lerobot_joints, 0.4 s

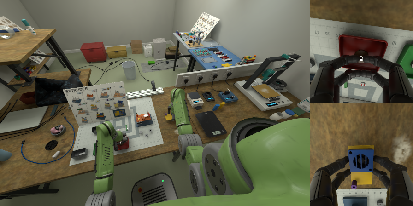R joints 13 -2 46 58 135 127 -54, 514 -301 43, 0 0 -100, -100 7 0, 54, tips 18 -35 146, 18 35 146, -18 35 146, -18 -35 146. L joints -7 -15 28 94 141 124 57, 440 134 18, 11 -8 -99, -2 100 -9, 5, tips 18 10 131, 18 -12 131, -18 -6 129, -18 6 129. Torso joints 848. Base. Camera 106 -23 789, 60 -18 -78, -29 -96 0
{"right_j1.pos": 13.5, "right_j2.pos": -1.8, "right_j3.pos": 45.8, "right_j4.pos": 57.5, "right_j5.pos": 135.3, "right_j6.pos": 126.6, "right_j7.pos": -54.3, "right_grip.pos": 42, "right_thumb_x.pos": 18.4, "right_thumb_y.pos": -34.7, "right_thumb_z.pos": 146.4, "right_index_x.pos": 18.4, "right_index_y.pos": 34.8, "right_index_z.pos": 146.2, "right_middle_x.pos": -18.4, "right_middle_y.pos": 34.8, "right_middle_z.pos": 146.2, "right_ring_x.pos": -18.4, "right_ring_y.pos": -34.7, "right_ring_z.pos": 146.4, "left_j1.pos": -7.2, "left_j2.pos": -14.7, "left_j3.pos": 27.7, "left_j4.pos": 93.5, "left_j5.pos": 140.8, "left_j6.pos": 123.9, "left_j7.pos": 56.5, "left_grip.pos": 4, "left_thumb_x.pos": 18.4, "left_thumb_y.pos": 9.6, "left_thumb_z.pos": 130.6, "left_index_x.pos": 18.4, "left_index_y.pos": -11.7, "left_index_z.pos": 131.0, "left_middle_x.pos": -18.4, "left_middle_y.pos": -5.9, "left_middle_z.pos": 129.4, "left_ring_x.pos": -18.4, "left_ring_y.pos": 5.9, "left_ring_z.pos": 129.3, "t1.pos": 847.5, "forward.pos": 0.0, "left.pos": 0.0, "turn_left.pos": 0.0}

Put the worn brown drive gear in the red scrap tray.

{"right_j1.pos": 13.5, "right_j2.pos": -1.8, "right_j3.pos": 45.8, "right_j4.pos": 57.5, "right_j5.pos": 135.3, "right_j6.pos": 126.6, "right_j7.pos": -54.3, "right_grip.pos": 31, "right_thumb_x.pos": 18.3, "right_thumb_y.pos": -27.5, "right_thumb_z.pos": 145.3, "right_index_x.pos": 18.4, "right_index_y.pos": 24.8, "right_index_z.pos": 144.4, "right_middle_x.pos": -18.4, "right_middle_y.pos": 24.8, "right_middle_z.pos": 144.3, "right_ring_x.pos": -18.4, "right_ring_y.pos": -24.5, "right_ring_z.pos": 144.5, "left_j1.pos": -7.3, "left_j2.pos": -14.6, "left_j3.pos": 27.6, "left_j4.pos": 93.5, "left_j5.pos": 140.8, "left_j6.pos": 123.8, "left_j7.pos": 57.1, "left_grip.pos": 6, "left_thumb_x.pos": 18.4, "left_thumb_y.pos": 11.6, "left_thumb_z.pos": 130.6, "left_index_x.pos": 18.4, "left_index_y.pos": -12.7, "left_index_z.pos": 131.1, "left_middle_x.pos": -18.4, "left_middle_y.pos": -6.9, "left_middle_z.pos": 129.4, "left_ring_x.pos": -18.4, "left_ring_y.pos": 6.9, "left_ring_z.pos": 129.3, "t1.pos": 847.5, "forward.pos": 0.0, "left.pos": 0.0, "turn_left.pos": 0.0}
